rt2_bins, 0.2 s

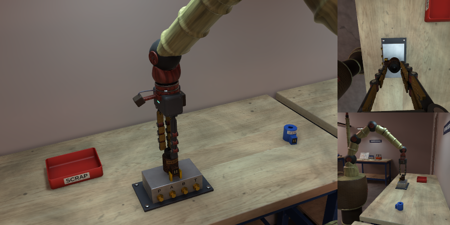R 621 -11 153, 0 1 -100, 94 -33 0, 43. Camera -47 556 720, 68 -58 -46, -67 -74 -5

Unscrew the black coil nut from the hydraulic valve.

0 128 128 128 128 129 44 171
